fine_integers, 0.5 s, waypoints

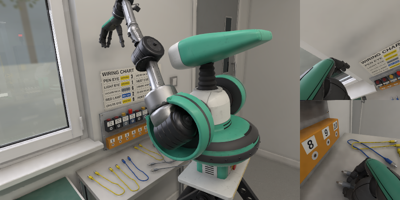R 482 -388 15, 55 -14 -82, -23 -97 0, 4, tips 16 33 124, 15 61 125, 6 43 74, -10 40 66, -21 39 60. L 515 -20 690, 3 0 -100, -100 0 -3, 96, tips 15 12 123, 21 -106 124, 4 -106 125, -13 -107 122, -28 -104 102. Base. Camera -227 649 666, 60 -75 -27, -79 -61 -5
48245,-38802,1462,29087,-3423,9123,414,1559,3325,12435,1550,6130,12534,615,4348,7415,-1003,4043,6635,-2108,3934,5959,51463,-1961,69014,-22030,22092,-382,9600,1504,1197,12309,2111,-10564,12424,395,-10618,12530,-1256,-10691,12154,-2815,-10438,10221,0,0,0

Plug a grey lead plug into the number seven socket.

48245,-38816,1397,29081,-3416,9118,0,1696,5117,11803,1904,4324,11916,614,4348,7115,-1003,4043,6335,-2108,3934,5659,51490,-1991,69006,-22029,22092,-380,9600,1503,1197,12309,2112,-10564,12424,395,-10618,12530,-1257,-10691,12154,-2816,-10438,10222,7,3,1
